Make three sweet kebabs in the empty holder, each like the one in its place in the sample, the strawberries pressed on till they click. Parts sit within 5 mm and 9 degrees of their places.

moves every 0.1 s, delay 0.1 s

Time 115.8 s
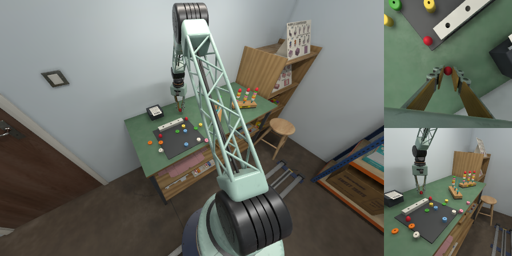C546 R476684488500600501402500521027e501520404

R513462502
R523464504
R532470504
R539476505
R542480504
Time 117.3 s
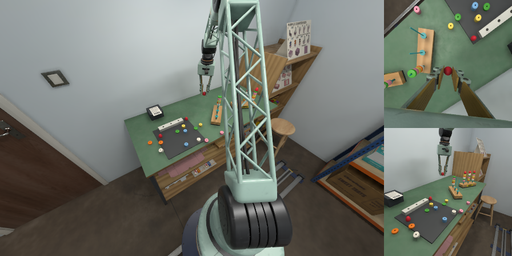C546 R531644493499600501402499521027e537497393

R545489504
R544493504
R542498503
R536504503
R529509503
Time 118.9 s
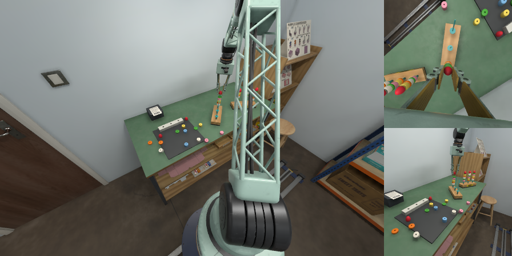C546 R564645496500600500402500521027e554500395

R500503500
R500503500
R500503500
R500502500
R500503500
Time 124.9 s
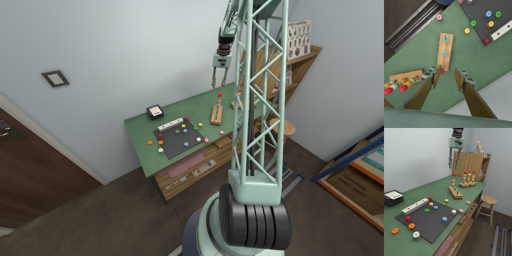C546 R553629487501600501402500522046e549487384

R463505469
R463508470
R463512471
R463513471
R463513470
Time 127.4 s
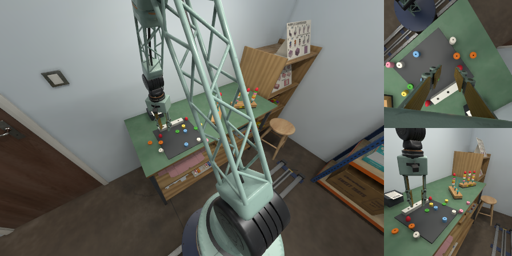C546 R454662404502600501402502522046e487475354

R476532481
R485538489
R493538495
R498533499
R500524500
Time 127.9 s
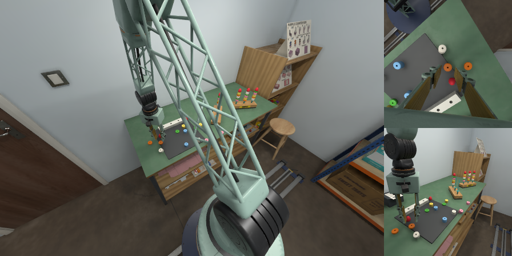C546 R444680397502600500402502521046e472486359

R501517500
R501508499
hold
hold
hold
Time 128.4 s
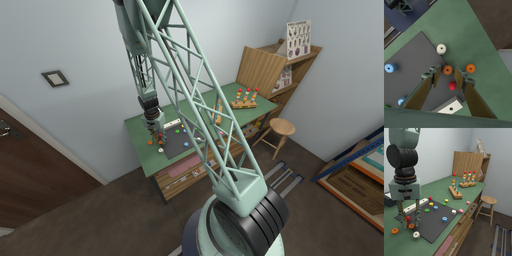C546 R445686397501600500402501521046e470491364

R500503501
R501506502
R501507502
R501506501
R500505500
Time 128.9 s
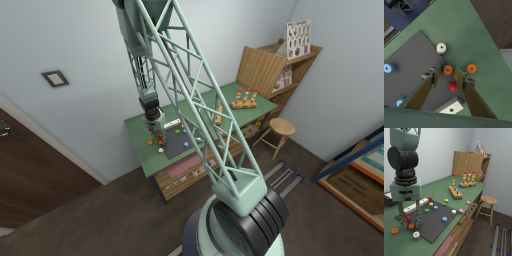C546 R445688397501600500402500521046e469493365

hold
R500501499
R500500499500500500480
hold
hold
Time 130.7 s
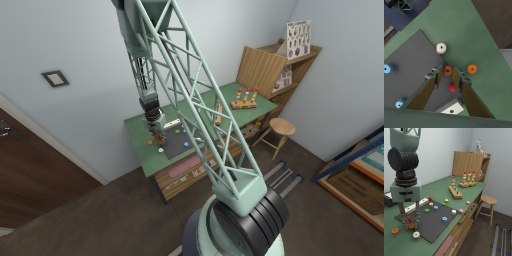C546 R445689397500600500402500521033e469493365

R500487500
R500484500
R500482501
R501476501
R504469503
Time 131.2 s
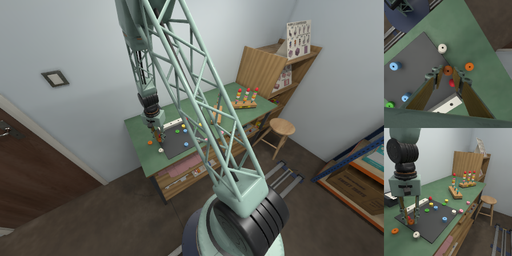C546 R445681397500600500402500521033e472488361

R513466508
R522469515
R530477520
R535484522
R537489525
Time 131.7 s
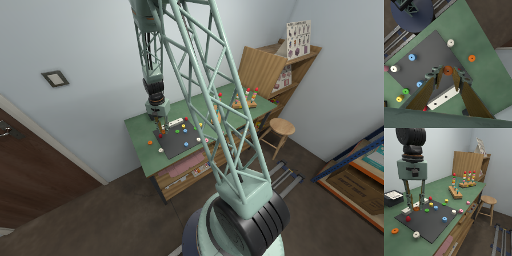C546 R456665404499600500402499521033e485477356

R537489525
R536490526
R536490526
R537489526
R538488525
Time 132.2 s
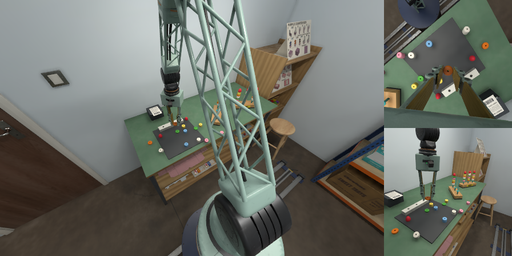C546 R475659418499600499402499521033e500475361

R538488526
R538487527
R537489526
R536490525
R536491525
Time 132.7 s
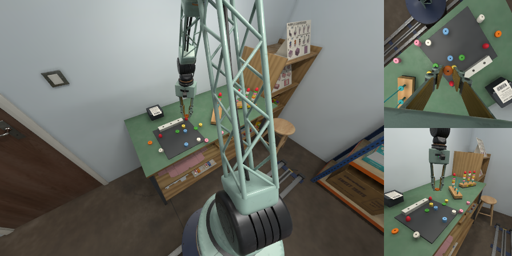C546 R496652432499600499402499521033e514473364

R537489526
R538489526
R537490526
R536490526
R536490525
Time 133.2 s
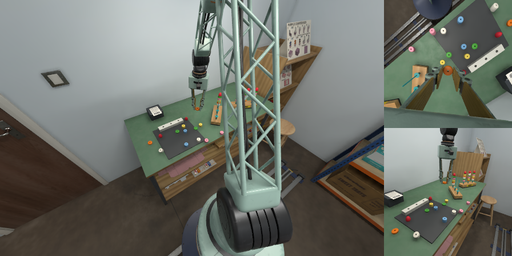C546 R516646446499600499402499521033e527474368

R537490525
R537490525
R537490525
R537491525
R538493525
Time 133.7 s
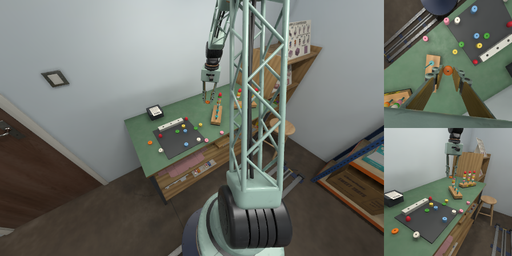C546 R536640460499600499402500521033e538477373

R537495525
R536497524
R535499523
R530503519
R522508515
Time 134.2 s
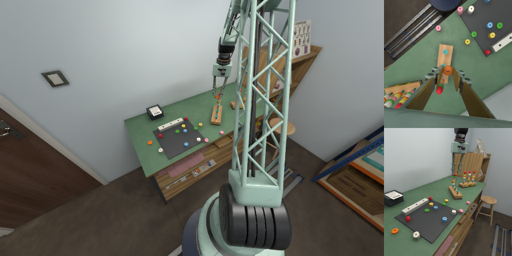C546 R555638473499600499402500521033e549483379

R512512509
R505512504
R501508501
hold
hold
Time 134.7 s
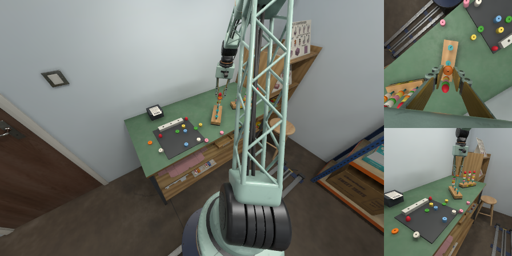C546 R560643477500600500402500521033e552487384

hold
hold
R500502500
R500505500
R500506500
R500506500
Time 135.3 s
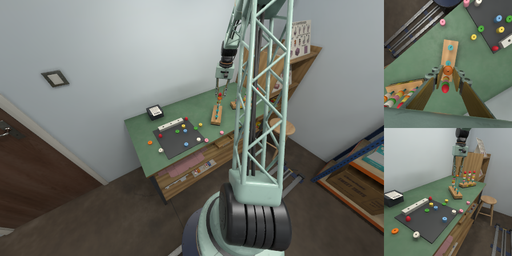C546 R560644477501600500402500521033e552487384

R500505500
R500504500
R500503500
R500504500
R500505500
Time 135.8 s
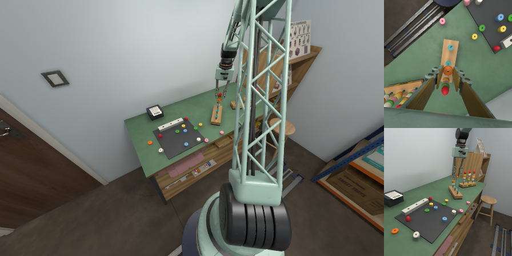C546 R560647477500600500402500521033e552488385

R500504500
R500504500
R500505500
R500504500
hold
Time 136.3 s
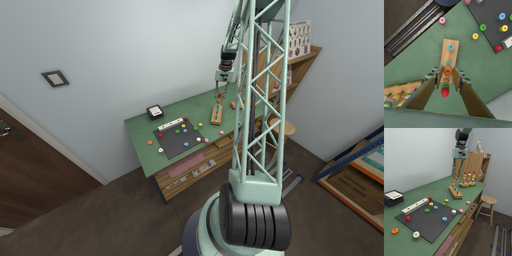C546 R560649477500600500402500521033e552490386

R500500500
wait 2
R500503500
R500508501
R500515501
R500519500
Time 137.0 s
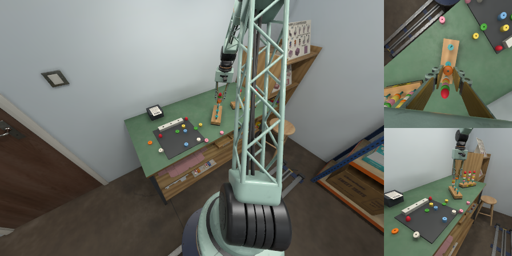C546 R560651477500600500402500521033e552491387

R500522500501500500500
R500525500
R499527500
R499526500
R500522500
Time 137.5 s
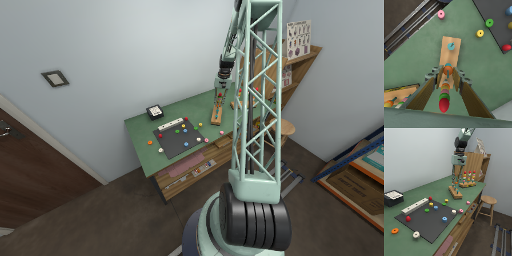C546 R560664477500600500402500521033e553497393

R500518500
R500513500
R500510500
R500505500
R500501500500500500514
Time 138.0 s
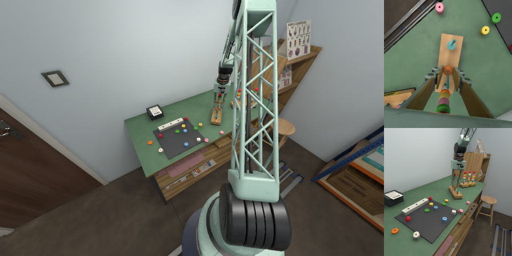C546 R560673477500600500402500521033e553502397

R500500500500500500513
hold
hold
hold
hold
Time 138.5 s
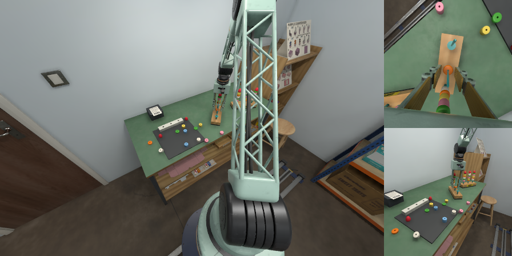C546 R560673477500600500402500521046e553502397

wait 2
R500497500
R500493500
R500487499
R501483499
R501474499
R501465500
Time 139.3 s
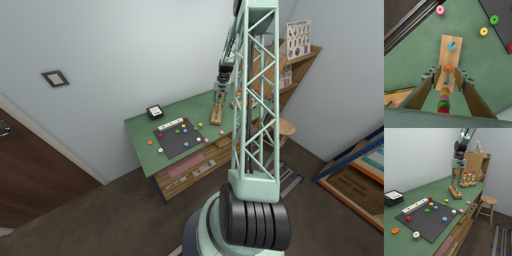C546 R560668477500600501402500521046e553499395

R500457500
R499454501
R498452499
R496453496
R485466487
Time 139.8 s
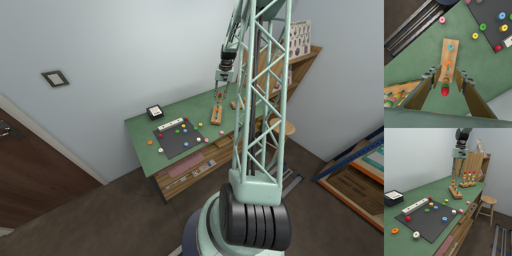C546 R560645477501600501402500521046e552487384

R472482477
R464495472
R463504470
R466514471
R468523473
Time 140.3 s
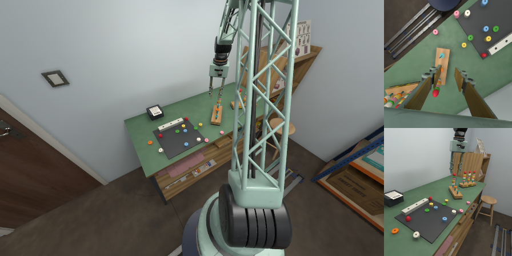C546 R546636465501600502402501522046e544477373

R471531474
R473535476
R475537478
R476537480
R479539483
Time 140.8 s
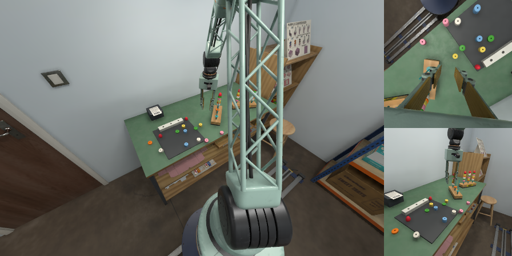C546 R530653451501600501402501522046e535478375

R482541486
R487543490
R493543493
R498539497
R499532499
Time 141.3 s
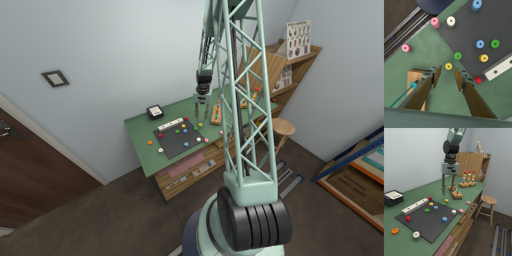C546 R522676444501600500402501522046e528489385

R499523500
R500516500
R500507501
R500502500
hold
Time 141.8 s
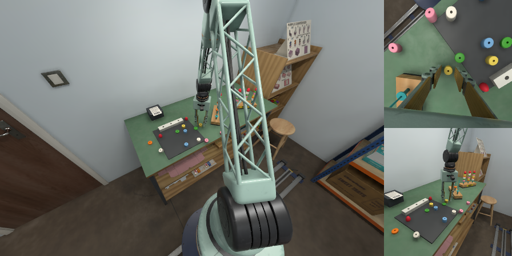C546 R522688444501600500402501521046e527497392

hold
R500503501
R500506501
R500507501
R500505501
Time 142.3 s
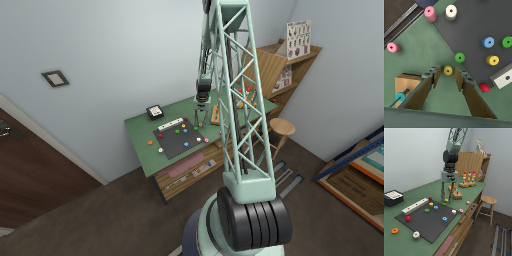C546 R522689444500600500402500521046e527498393

R500503501
R500502501
hold
R500500500500500500475
hold
hold
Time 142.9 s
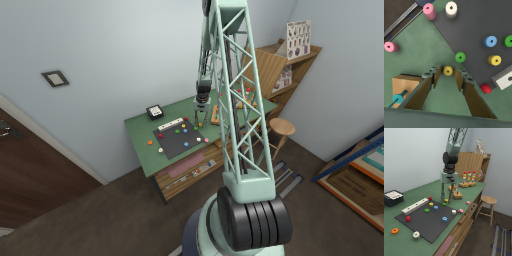C546 R522691445500600500402500521046e527499394

hold
hold
hold
hold
hold
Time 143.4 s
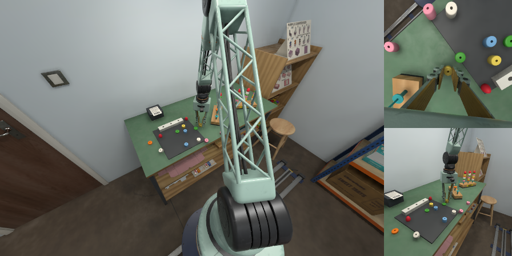C546 R522691445500600500402500521026e527499394

R500498500
R500495500
R500490499
R500487500
R499484500
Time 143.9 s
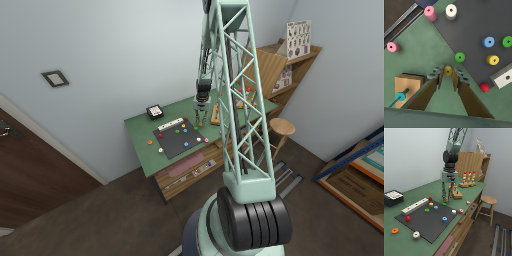C546 R522687445500600501402500521025e528498393

R500482500
R501474500
R502467501
R506461504
R512459510
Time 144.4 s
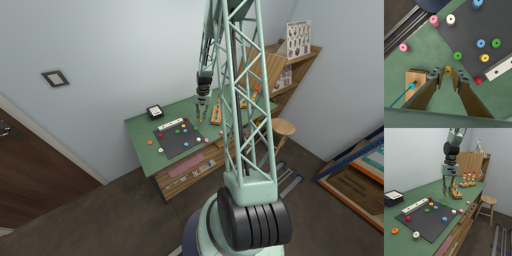C546 R522673445500600501402500521025e529489385

R518460515
R521463518
R523465520
R524466520
R525468520
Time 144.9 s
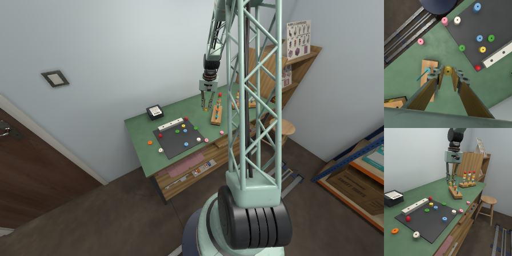C546 R532652454500600500402500521025e536480376

R527470520
R531474524
R534480527
R534489529
R532497528
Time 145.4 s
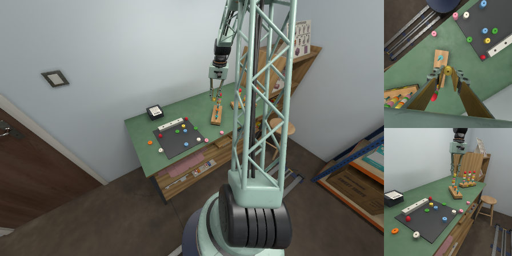C546 R548638466500600500402500521025e545478375

R528504525
R523509520
R514513513
R506513506
R501509502
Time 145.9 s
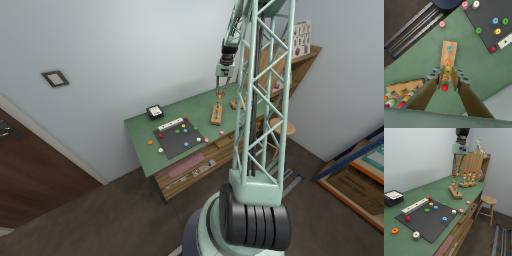C546 R560641476500600499402500522025e552486382

hold
hold
hold
hold
R501502500
R502503501
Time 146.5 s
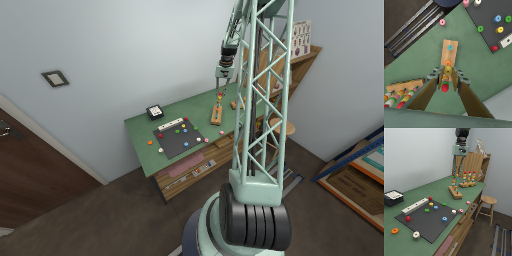C546 R560643477501600500402500521025e552487383

R501505501
R500505500
R499504499
R500503499
R500503499
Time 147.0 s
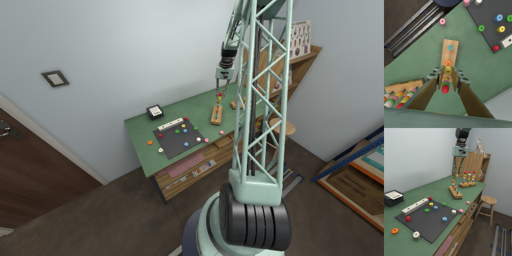C546 R560645477500600500402500521025e552488384

R500504499
R500504500
R500504500
R500505500
R500505500
